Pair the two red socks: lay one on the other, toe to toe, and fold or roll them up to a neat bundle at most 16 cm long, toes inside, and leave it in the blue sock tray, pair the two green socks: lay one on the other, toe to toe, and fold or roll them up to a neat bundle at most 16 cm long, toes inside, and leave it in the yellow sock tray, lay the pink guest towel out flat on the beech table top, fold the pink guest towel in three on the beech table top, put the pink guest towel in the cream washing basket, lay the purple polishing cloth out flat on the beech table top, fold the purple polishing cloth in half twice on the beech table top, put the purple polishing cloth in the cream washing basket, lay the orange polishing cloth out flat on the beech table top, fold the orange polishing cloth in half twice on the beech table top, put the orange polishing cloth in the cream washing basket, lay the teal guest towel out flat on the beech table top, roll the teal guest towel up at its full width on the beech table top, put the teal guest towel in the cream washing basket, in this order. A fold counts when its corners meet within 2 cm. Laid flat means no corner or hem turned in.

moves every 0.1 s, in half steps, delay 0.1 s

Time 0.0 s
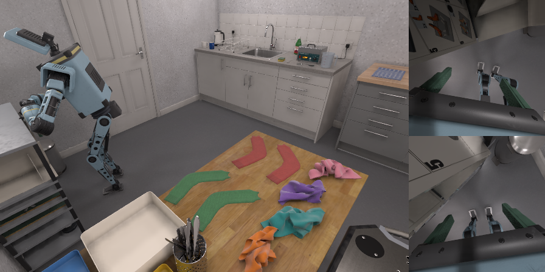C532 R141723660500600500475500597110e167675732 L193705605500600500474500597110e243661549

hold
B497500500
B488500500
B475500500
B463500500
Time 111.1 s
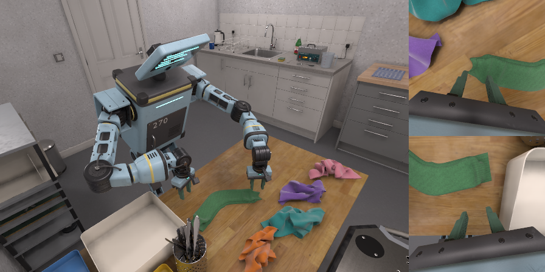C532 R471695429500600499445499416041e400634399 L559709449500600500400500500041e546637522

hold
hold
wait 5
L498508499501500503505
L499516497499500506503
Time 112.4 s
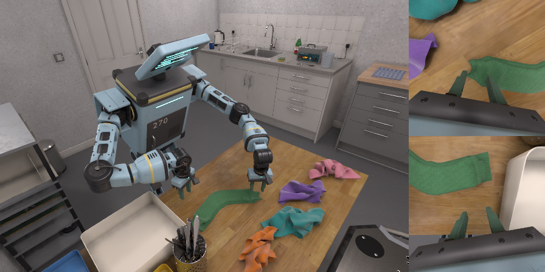C532 R471695430499600500445500416041e400634399 L559714448495600500400495499044e543639520

L499530497500498507500
L499528497500498507504
L499522497500500504500
L498518499500500504500
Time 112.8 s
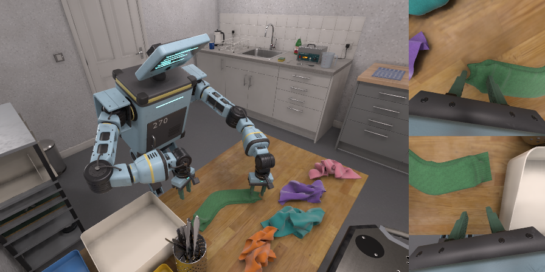C532 R471695430499600500445500416041e400634399 L559720448490599500401490499044e539642516

hold
L500502500499498502493
L497502501
L495502501500500500492
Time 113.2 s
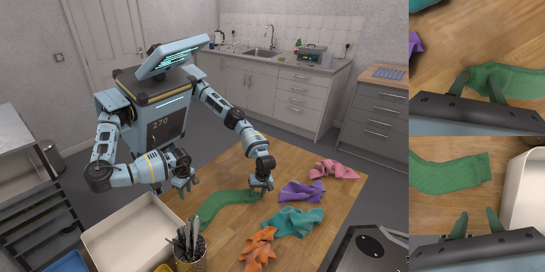C532 R471695430499600500445500416041e400634399 L559722447488599500401488498041e536643515

L493502500
L493502500500500500493
L493502500
L493502500500500500490
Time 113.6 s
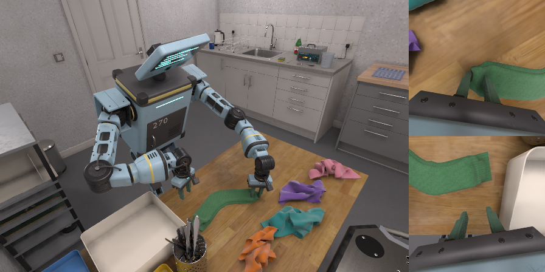C532 R471695430499600500445500416041e400634399 L557722447488599500401488498026e537644516

L490504501500500500490
L492504502501500498494e503496502
L491506499
L493506500500500500495
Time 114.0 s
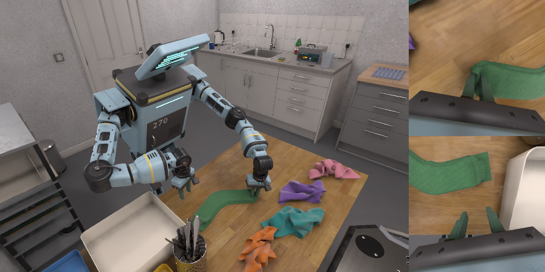C532 R471695430499600500445500416041e400634400 L555722448488599500401488498010e538643517

L490506501500500500495
L492508502500500500503
hold
hold
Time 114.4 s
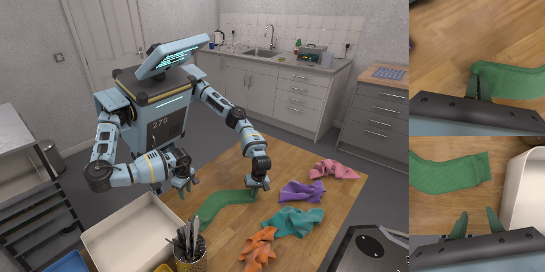C532 R471695430499600500445500416041e400634400 L554722447488599499401488498004e539643517

L497508501502500501495
hold
hold
hold
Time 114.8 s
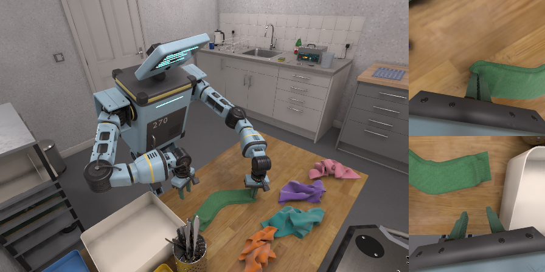C532 R471695430499600500445500416041e400634400 L554722447488599500401488498003e538643517

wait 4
L506500506500498500500
L513496510
L522492515500496500500
R500500500 L527490518500496500500
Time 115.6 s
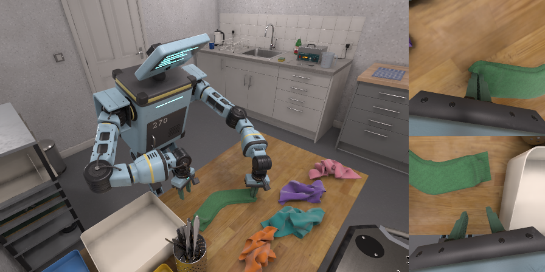C532 R471695430499600500445500416041e400634400 L555722448488599500401488497003e540643518

L534492522500496500500
L535496523500496500500
L534498522500496500500
L530498520500496500500
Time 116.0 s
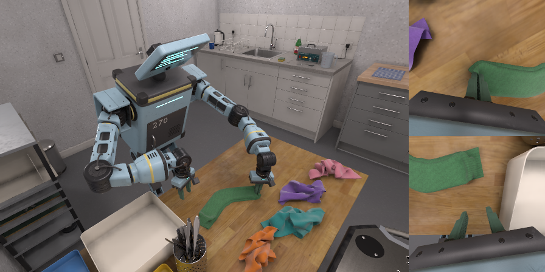C532 R471695430499600500445500416041e400634400 L560720452488599499401488495003e543642522

L527498518500496500500
L522500515500496500500
L511500509
hold
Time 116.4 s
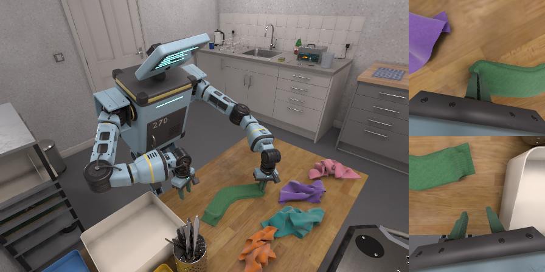C532 R471695430499600500445500416041e400634400 L567720456488599499401487492003e545642525

hold
hold
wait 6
R498498492501500498505 L498486499502500492500
R498496483501500498503 L497472498502500485500
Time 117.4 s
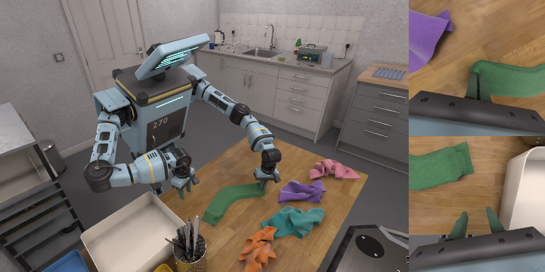C532 R471695430499600500445500416041e400634400 L567720457488599499401488492002e545642525

R497496477504500498500 L489466498502500480500e525474521
R499496474504498498500 L479468500501500482500
R497496468504498498500 L470470499501500482500
R497494468505500496503 L466472499503498483500
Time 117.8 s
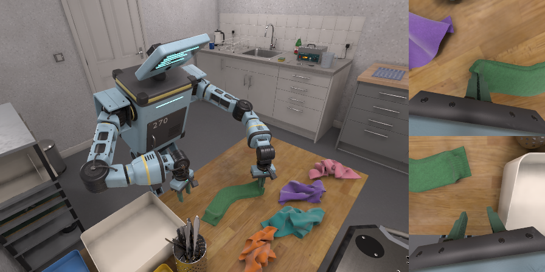C532 R470694425501600502446502416044e396634399 L565713456500600500400500492002e550638529

R496496470505500496500 L459478499503500483500
R496496470504500498500 L455482497501500482500
R496496475504500498500 L451488497501500482500
R498498480504500498500 L446492494504500481500
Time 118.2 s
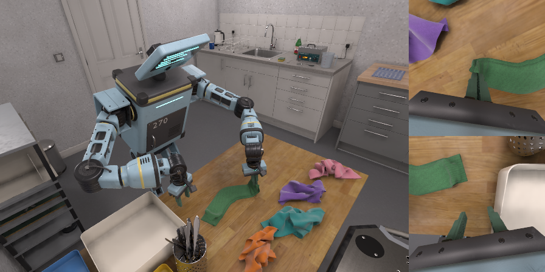C532 R469693419503600505446506416047e392632399 L557708456513599501401513491002e551635530

R499500490 L448496493504500481500
L450502494501500482500
L454508496501500482500e483498474
R500500500 L454512496501500482500
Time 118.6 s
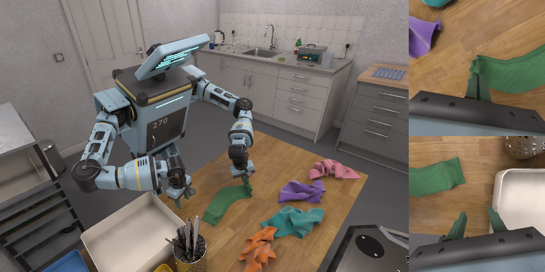C532 R469693416504600507446508416047e391632398 L546707455527596502404527492002e549635526

L459516495501500482500
L463524497503500483500
L470526496504500481500
L475528499502500480500
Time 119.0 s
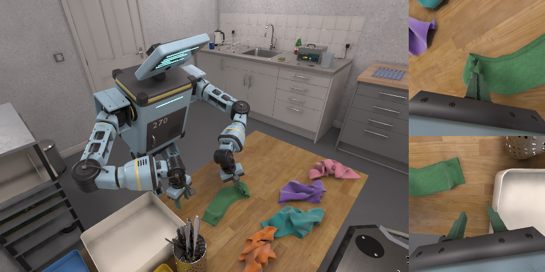C532 R469693416504600507446508416047e391632398 L538710454538593503408538492002e544636519

L482532499502500480500
L488530497501500482500
L494520499
hold
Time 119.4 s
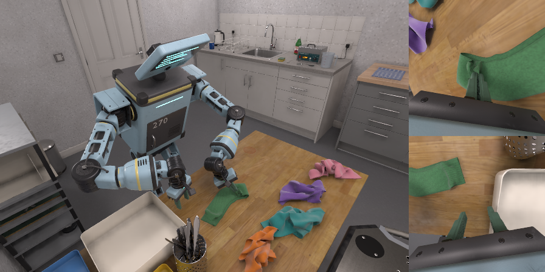C532 R469693416504600507446508416047e391632398 L533717454552586505415552493002e537641514

hold
hold
L501498498500500500515
L503496499500500500519
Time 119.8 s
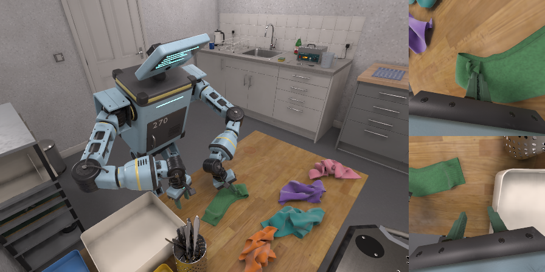C532 R469693416504600507446508416047e391632398 L532718454552585505415553493002e536641514

L504494500
L503494502500500500509
L496492500
L487492499501500503505
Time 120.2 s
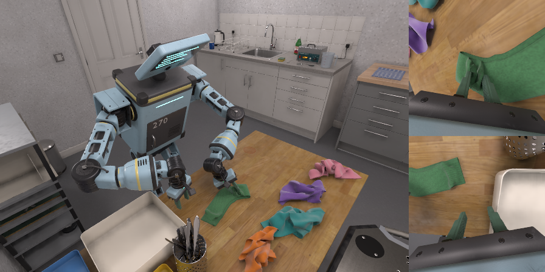C532 R469693416504600507446508416047e391632398 L533717454552585505415553493026e537641514

L482490499500500504500
L482488499499500506500
L487478499497500512500
L493466500499500518500
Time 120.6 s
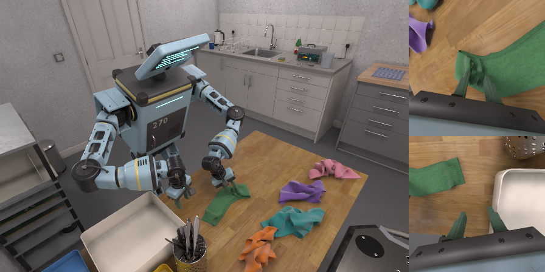C532 R469693416504600507446508416047e391632398 L530715453551586504414551493031e537640514

L502456504499500522500e532472521
L511452504499500522505
L529454505499500522500
L543458506499500522500
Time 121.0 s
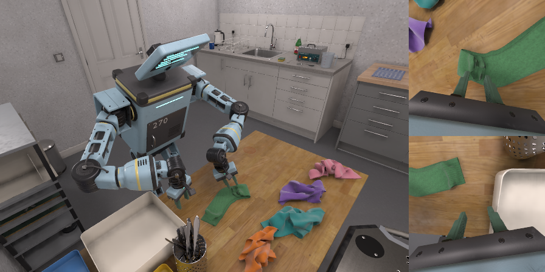C532 R469693416504600507446508416047e391632398 L530706454537593503407537492036e543635518

L558464511499500522500
L565472515499500522500
L571480518499500522500
L571486520499500522503
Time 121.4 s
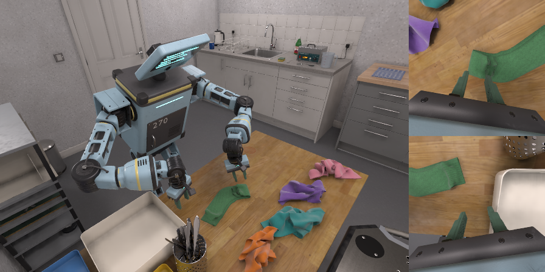C532 R469693416505600507446508416047e391632398 L539699456523597502403523492036e551631528

L567492520497500521500
L562500520497498521497e516496532
L558506520499500522500
L552508518499500522500
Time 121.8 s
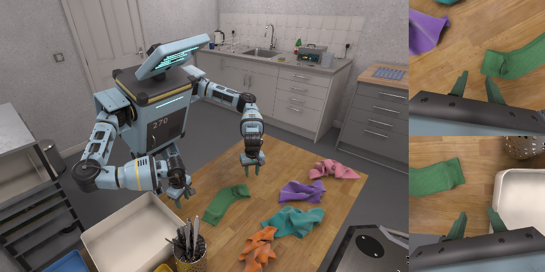C532 R469693416505600507446508416047e391632398 L555697460504600500400504491036e556630536

L540510519497500521500
L531510518498500520500
L517506510499500513500
L505502503
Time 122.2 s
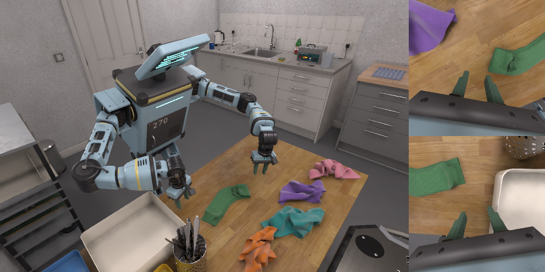C532 R469693416504600507446508416047e391632398 L564698464490599499401490492036e556632540

hold
hold
R518508501
R537516500
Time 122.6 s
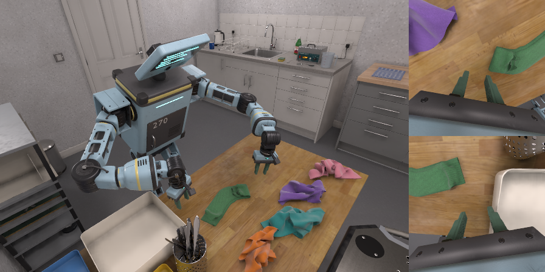C532 R469693416504600507446508416047e391632398 L565699465486599499401486492036e556632540

R550524501503498499500
R557530501
R562540501
R562548501
